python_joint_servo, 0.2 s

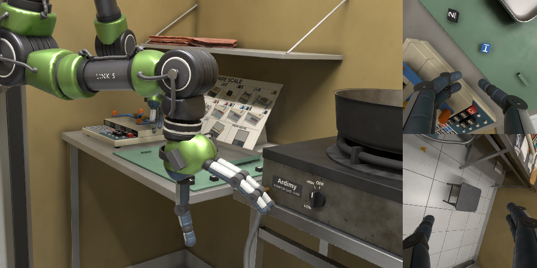R joints 36 -21 117 0 -100 0, 334 -397 150, 48 -34 -81, 66 -47 59, 126, tips 0 -75 146, 12 74 147, -12 74 147. L joints 63 19 65 5 -112 12, 290 638 82, 4 18 -98, -28 -94 -18, 29, tips 0 24 145, 12 -23 147, -12 -22 147. Torso joints 843. Base. Camera 185 -1006 423, 17 96 -21, 99 -16 5
right.servo_j([0.620, -0.368, 2.035, 0.004, -1.747, -0.006])
right.gripper.move(0.126)
right.move_thumb(0.000, -0.075, 0.146)
right.move_index(0.012, 0.074, 0.147)
right.move_middle(-0.012, 0.074, 0.147)
left.servo_j([1.092, 0.328, 1.130, 0.082, -1.963, 0.206])
left.gripper.move(0.029)
left.move_thumb(0.000, 0.024, 0.145)
left.move_index(0.012, -0.023, 0.147)
left.move_middle(-0.012, -0.022, 0.147)
torso.move(0.843)
base.move(0.000, 0.000, 0.000)

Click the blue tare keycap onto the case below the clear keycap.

left.servo_j([1.088, 0.320, 1.138, 0.354, -1.872, 0.745])
left.move_thumb(0.000, 0.024, 0.146)
left.move_middle(-0.012, -0.023, 0.147)
